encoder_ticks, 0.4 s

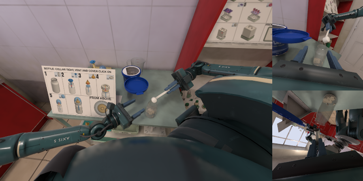R joints 91 107 -112 103 -23 82 31, 271 -367 196, 6 94 -33, -78 -16 -61, 9. L joints 72 12 -115 105 -71 -22 -44, 313 -204 141, 6 -99 -9, -100 -6 -4, 65. Torso joints 404. Base. Head -35 46. Camera 96 -45 533, 57 -39 -72, -57 -82 0
3085,3262,773,3223,1784,2983,2400,9,2867,2187,741,3244,1236,1795,1552,65,404,0,0,2048,1655,2572

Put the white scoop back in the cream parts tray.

3186,3272,807,3275,1697,3000,2117,6,3059,2193,724,3314,1484,1729,1430,30,404,0,0,2048,1656,2572
